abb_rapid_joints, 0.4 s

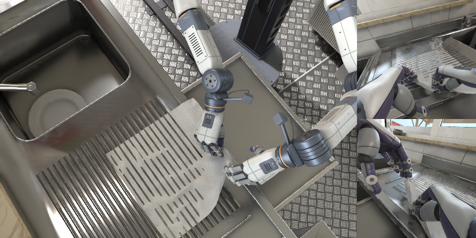R joints 83 -20 -97 45 -132 37 -94, 643 322 910, 10 51 -85, 96 16 21, 0, tips 16 42 125, 22 50 126, 5 48 126, -13 47 122, -28 49 109. L joints 62 59 -40 74 92 -71 6, 638 388 984, -5 -44 -90, -99 13 -1, 78, tips 15 0 124, 20 -93 125, 4 -93 125, -13 -93 121, -27 -92 108. Torso joints 628. Camera 964 425 2056, -26 -22 -94, -69 73 2
T_ROB_R: MoveAbsJ [83.4,-20.1,-96.9,45.4,-132.0,37.0,-93.5], vmax, fine, tool0;
T_ROB_R: g_MoveTo 0.0;
T_ROB_R: Set_thumb [15.8,41.9,125.2];
T_ROB_R: Set_index [22.1,50.4,125.7];
T_ROB_R: Set_middle [5.4,48.0,126.0];
T_ROB_R: Set_ring [-12.6,47.3,122.1];
T_ROB_R: Set_little [-28.0,49.2,109.5];
T_ROB_L: MoveAbsJ [61.6,58.7,-39.9,74.1,91.7,-71.3,6.4], vmax, fine, tool0;
T_ROB_L: g_MoveTo 78.1;
T_ROB_L: Set_thumb [15.2,-0.2,124.2];
T_ROB_L: Set_index [20.3,-93.2,125.2];
T_ROB_L: Set_middle [4.1,-93.3,125.3];
T_ROB_L: Set_ring [-12.9,-93.4,121.4];
T_ROB_L: Set_little [-26.8,-92.3,108.0];
Set_torso [628.4];

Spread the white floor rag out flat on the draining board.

T_ROB_R: Set_thumb [20.3,83.3,101.3];
T_ROB_R: Set_index [17.7,25.4,112.7];
T_ROB_R: Set_middle [4.8,36.0,118.5];
T_ROB_R: Set_ring [-12.6,48.1,122.0];
T_ROB_R: Set_little [-27.9,49.1,109.5];
T_ROB_L: MoveAbsJ [63.0,58.0,-39.8,72.2,91.5,-72.4,5.6], vmax, fine, tool0;
T_ROB_L: g_MoveTo 78.7;
T_ROB_L: Set_thumb [15.3,0.0,124.2];
T_ROB_L: Set_index [21.3,-94.2,126.1];
T_ROB_L: Set_middle [3.4,-93.4,125.9];
T_ROB_L: Set_ring [-12.8,-93.5,121.4];
T_ROB_L: Set_little [-27.2,-94.8,107.3];
